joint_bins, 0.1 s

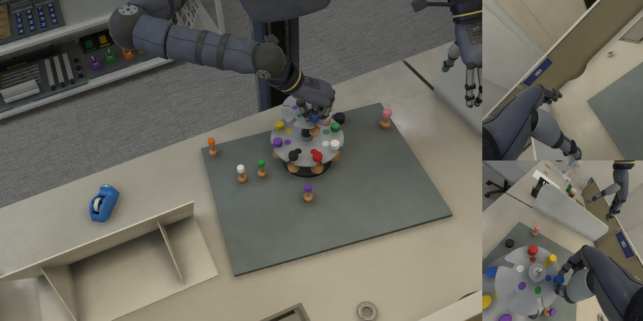R joints 98 40 -101 103 111 -48 -28, 496 -51 227, 1 1 -100, 13 99 1, 7, tips 15 30 125, 16 59 126, 7 45 63, -10 43 56, -22 41 51. L joints 62 46 -39 109 51 -97 41, 570 250 303, 0 0 -100, -100 0 0, 96, tips 15 12 123, 21 -106 124, 4 -106 125, -13 -107 122, -28 -104 102. Torso joints 679. Camera 1249 -313 1045, -63 6 -77, 21 97 -10

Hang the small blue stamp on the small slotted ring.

128 128 128 129 127 128 129 0 128 128 128 128 128 128 128 128 128 128 128 128 128 128 128 128 128 128 128 128 128 128 255 128 128 128 128 128 128 128 128 128 128 128 128 128 128 128 128
